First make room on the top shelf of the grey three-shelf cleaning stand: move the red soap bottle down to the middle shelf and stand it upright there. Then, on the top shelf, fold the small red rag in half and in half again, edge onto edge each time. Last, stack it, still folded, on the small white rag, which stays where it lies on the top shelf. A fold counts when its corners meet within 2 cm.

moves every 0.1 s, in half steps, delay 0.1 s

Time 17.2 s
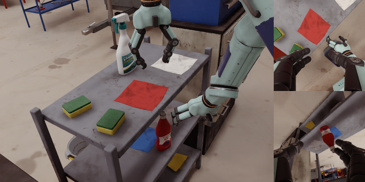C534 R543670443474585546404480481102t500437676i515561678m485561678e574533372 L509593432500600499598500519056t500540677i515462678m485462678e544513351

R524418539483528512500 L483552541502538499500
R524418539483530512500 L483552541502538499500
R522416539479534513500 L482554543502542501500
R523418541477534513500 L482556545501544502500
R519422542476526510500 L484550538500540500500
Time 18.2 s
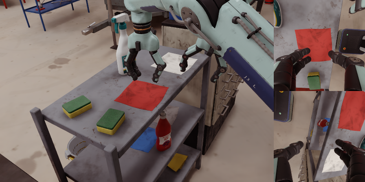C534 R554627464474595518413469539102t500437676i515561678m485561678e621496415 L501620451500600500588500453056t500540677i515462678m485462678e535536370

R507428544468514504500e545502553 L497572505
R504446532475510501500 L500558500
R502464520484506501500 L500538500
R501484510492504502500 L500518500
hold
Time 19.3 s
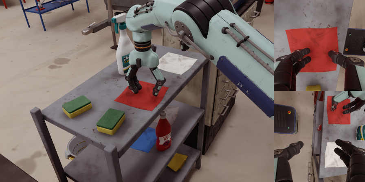C534 R556610474471596495420479556102t500437676i515561678m485561678e633496428 L500637453500600500588500452056t500540677i515462678m485462678e532543374

L496508501
R500500500 L500504500
L500504500
hold
L500502500
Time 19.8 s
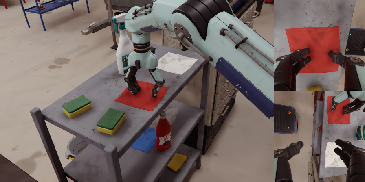C534 R556610474471596495420479556102t500437676i515561678m485561678e633496428 L499638453500600500588500452056t500540677i515462678m485462678e531544374

L504502493500502500500
L507502475500506500500
R500500500 L511504459500510500500
L512504450500510500500
L514502450500510500500t500501500
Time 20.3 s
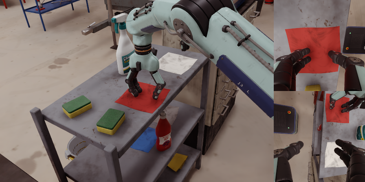C534 R556610474471596495420479556102t500437676i515561678m485561678e633496428 L500638449500600500586500449055t500539677i515462678m485461678e531540370

L513504454500510500500
L510504465499508498500
L505504482t500502500
hold
L502502499500500500500
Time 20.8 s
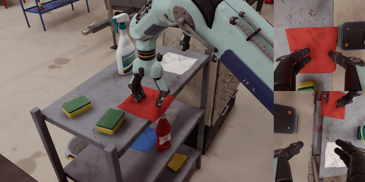C534 R556610474471596495420479556102t500437676i515561678m485561678e633496428 L503638439500600500582500443056t500540677i515462678m485461678e529532362

hold
hold
hold
hold
Rt500504500i500498500m500497500 L500480500t500498500i500503500m500503500
Rt500508500i500494500m500494500 L501460498t500495500i500505500m500505500
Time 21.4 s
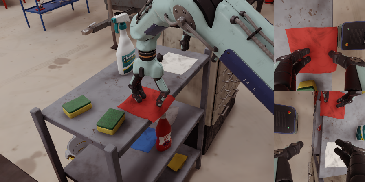C534 R556610474471596495420479556102t500437676i515561678m485561678e633496428 L503638439500600500582501443056t500540676i515462678m485461678e530532362

Rt500511500i500491500m500491500 L503456489511502507500i500505500
R499500496t500509500i500489500m500489500 L507468475519504515500t500495500i500504500m500504500
R489508485502500508500t500506500i500489500m500488500 L510482465524504518500t500492499i500506499m500506499
R479516473506498513500t500505500i500488500m500488500 L512494463529504518500t500499500i500501500m500501500
R472522463510498518500t500507500i500488500m500488500 L512500463529506520500e518448430
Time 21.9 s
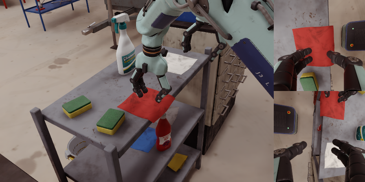C534 R555611473469595496420477556078t500449676i515550678m485549678e633496428 L504630435491599512580514442043t500533676i515468678m485467678e533520351

R461528447511498524500t500509500i500488500m500489500e514496492 L512498463529506520500
R459530441513498528500t500510500i500495500m500495500e512498498 L512498465527506519500t500501500
R470522457511498522500t500511500i500495500m500495500e511500507 L511500476521504513500
R485514477506500513500t500505500i500496500m500496500 L507500488512502507500
R489510485505498509500t500505500m500496500 L501500491508500506500
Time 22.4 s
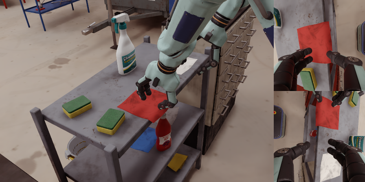C534 R546617462454589503425459551055t500460676i515537678m485537678e636496427 L507630426477591535573540444044t500534676i515468678m485467678e541508338

R488508483505498509500t500504499i500496499m500496499 L501502491506500506500
R490508482502500508500t500501500i500499500m500499500 L501500491506502506500
R489508485502500508500t500501500 L502500493506502505500
R487508485502498508500 L505504490505502503500
R489508485504498507500 L511512488504502501500
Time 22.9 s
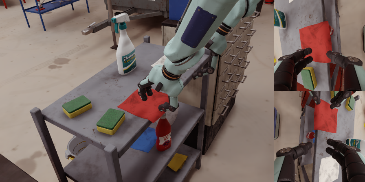C534 R543620457447584506428451549044t500466676i515532678m485532678e637497431 L507630424472586542570548447044t500534676i515468678m485467678e549504340

R491508484504500507500 L511512488505502503500
R489508485504500507500t500499500 L501498491506500506500e585494551
R489510485503500510500 L500490494509500508500e583498546
R486510481504498511500 L500494492511500507500e574504544
R483510478505498511500 L499498490511502507500e570510545
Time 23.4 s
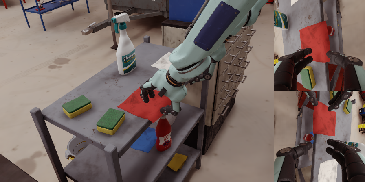C534 R540622453442581509431445547044t500466676i515533678m485533678e638499438 L509631422470583547568553449044t500534676i515468678m485467678e566502349

R480510477505498511500 L501500491511502509500e558514541
R482512476505500511500 L503500489511502509500e547514536
R482512476505500511500e477516520 L501502489509500508500e537514531
R482512476504498511500e473514515 L501502491509500508500e530516529
R480516475506498513500e465518517 L503506489511502509500e526520532
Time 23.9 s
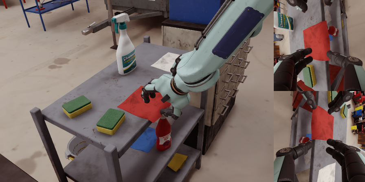C534 R535625448434574512436437544045t500466676i515533678m485533678e635504446 L509630419466576555563562453044t500534676i515468678m485467678e580505359

R475528472507498517500e446534529 L503512482516504512500
R469542474508498519500 L500522481519504513500e496536547
R471556486 L491540490513502509500e475546554
R475562499 L485556498
R481556506501500502500 L485554507
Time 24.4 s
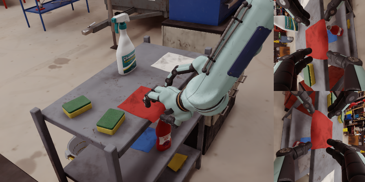C534 R528633441425564515444426539045t500466676i515533678m485533678e620514454 L509633416461565565556573460044t500534676i515468678m485467678e582513370

R488542508 L489542505
R495522506 L496522501
L500506500
hold
hold
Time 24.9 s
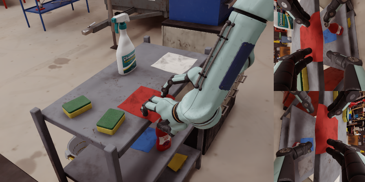C534 R524643443424564515445426538045t500466676i515533678m485533678e612522459 L507644417460564566555574461044t500534676i515468678m485467678e576521377

hold
Le486492488
Le467482474
Le456478465
L500500500e453478464
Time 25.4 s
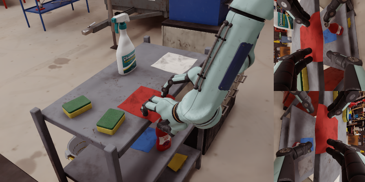C534 R525643443424564515445426538045t500466676i515533678m485533678e612522459 L506644417460564566555574461044t500534676i515468678m485467678e573519375

Le453482464
Le454484466
L500498500500500500500e456486465
Le456488465
L500500500e456492465
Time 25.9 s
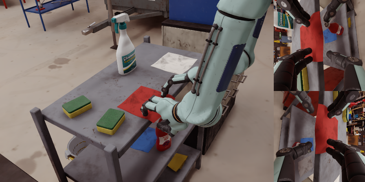C534 R525643443424564515445426538045t500466676i515533678m485533678e612522459 L506644417460564566555574461044t500534676i515468678m485467678e561515366

Le456494465
Le458496467
Le460496466
Le460498466
Ri500498500m500499500 Li500501500m500501500e461500468
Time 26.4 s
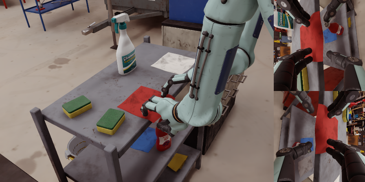C534 R525643443424563515445426538045t500466676i515533678m485533678e612522459 L506644417460564566555574461044t500534676i515468678m485467678e550513357

R494498502t500504500i500495500m500495500 L495498504t500496500i500504500m500504500
R488496508i500495500 L490494507i500505500m500505500
R488496510t500504500i500495500m500495500 L490494509t500496500i500505500m500505500
R494496506t500504500i500495500m500495500 L491496505t500496500i500505500m500505500
R496494501t500504500i500495500m500495500 L496496501t500496500i500505500m500505500
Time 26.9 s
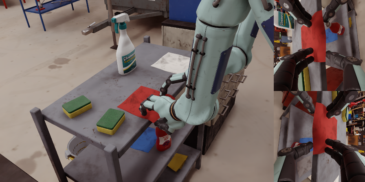C534 R523643444424564515445426538036t500469676i515528678m485528678e612522459 L505643418460564566555574461036t500530676i515472678m485471678e545513353

R499494498t500504500i500495500m500495500 L502496499t500496500i500505500m500505500
R503496497t500504500i500495500m500495500 L504496499t500496500i500505500m500505500
R506498498t500504501i500495500m500495500 L503496497t500496500i500505500m500505500
R504496499t500504501i500495500m500495500 L503496497t500496500i500505500m500505500
R503496497t500504500i500495500m500495500 L503496497t500496500i500505500m500505500
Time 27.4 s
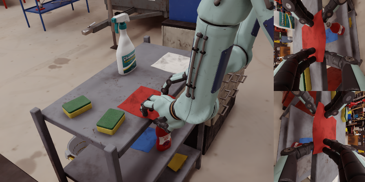C534 R523642444424564515445426538022t500476677i515520678m485520678e613521458 L505642418460564566555574461022t500524676i515480678m485479678e545512352

R503496497t500506500i500494500m500495500 L504496499t500496500i500505500m500505500
R503496497t500506500i500494500m500495500 L503496497t500496500i500505500m500505500
R503496497t500505500i500494500m500495500 L503496497t500496500i500505500m500505500
R505496496t500506500i500494500m500495500 L503496497t500496500i500505500m500505500
Rt500506500i500494500m500495500 L504496499t500496500i500505500m500505500
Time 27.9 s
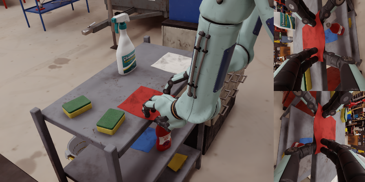C534 R524641443424564515445426538006t500484677i515512678m485513678e614520457 L506641418460564566555574461008t500518676i515487678m485487678e546511351

Rt500505500i500494500m500495500 Lt500496500i500505500m500505500
Rt500506500i500494500m500494500 Lt500496500i500505500m500505500
R500498500t500507499m500493499 Lt500496500i500505500m500505500
R499494502496500495500t500503499m500492499 L498494501496500495500t500496501i500505500m500506500
R497488503492500488500t500507497i500494497m500494497 L495488504492500488500t500495500m500506499
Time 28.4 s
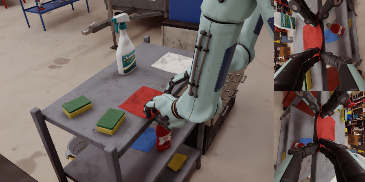C534 R524640443424564515445426538000t500488678i515507680m485510680e614519457 L506640417460564565555574461000t500513677i515493679m485491679e546510350

R494480506488502481500t500510495i500492496m500492496e525466472 L494480506488502481500t500494499i500504499m500502499
R492476507485502477500i500492496e524462461 L492474507485502477500t500493499e496478447
R491476505485502477500e513462454 L489474505483502478500t500496498i500504498m500504498e491482450
R493478504488500481500t500509497e500468452 L489480505486502481500t500493497i500507497m500507498
R490480503489500485500 L489482504489500485500t500493496i500508497m500509497
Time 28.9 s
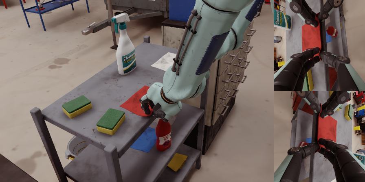C534 R523635444437577508434441547000t500489677i515505679m485505677e619511449 L505635419473578557566558452000t500510678i515494679m485493679e546506339

R493486504490500486500 L491486505490500486500
R494484506490502486500i500492497 L492484507490502488500
R490484507489502485500 L488484508490502486500
R484480509489500485500 L484480509489500485500
R482478510489500485500 L484480509488500483500
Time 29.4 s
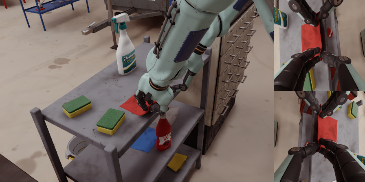C534 R521631445446584500428454552000t500490677i515506679m485506678e615505434 L502632420483585550572546447000t500511677i515496679m485495679e538507331

R483480513488500481500e464504459 L483480513488500481500e471518494
R478478517485500477500e458514477 L478478517485500477500e472522513
R472480523484500474500e450526494 L473478523482500474500
R468484524481500472500e443538511 L466484525481500472500
R466490527481500470500e439552525 L464490526481500472500
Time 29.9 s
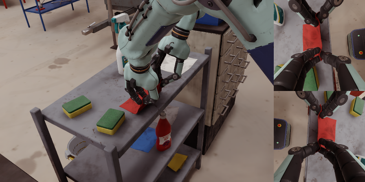C534 R515625449465593487421478557000t500490677i515506679m485506678e604507425 L496625424501593537579521443000t500511677i515496679m485495679e530512331

R466496525479500473500e434560531 L466496525479500473500
R470504524479500473500e432568531 L471502521479500473500
R471508521482500476500 L471508521482500476500
R468514520486500481500 L469514522486500481500
R468516520490500488500 L469518522492500486500
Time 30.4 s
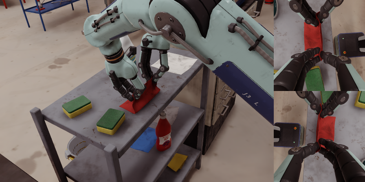C534 R507625455488595472419507558000t500490677i515506679m485505678e587523432 L488625430524595521581492441000t500511677i515495679m485495679e520528345

R471518521494500494500 L471520521495500491500
R478516517497500497500 L477516515497500497500
L490508507
hold
hold
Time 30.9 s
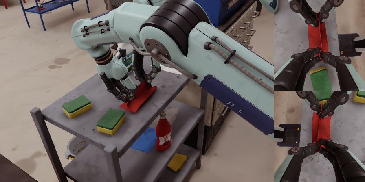C534 R501629459493594468420514558000t500490677i515506679m485505678e578536437 L483629434529594517580486442000t500511677i515495679m485495679e516541355

hold
hold
R497506503503500503500 L498506501503500503500
R495512504507500508500 L494512502507500508500
R495518504508500512500 L493518504508500512500
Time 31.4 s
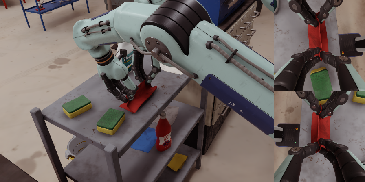C534 R501629460492595469420512558000t500490677i515506679m485505678e579535437 L483630434528594518580487442000t500511677i515495679m485495679e516541354

R494520506508500514500 L491520505508500514500
R492522509508500512500 L492522507507500510500
R490520507506500506500 L492522507506500506500
R493514504503500503500 L493514504
hold
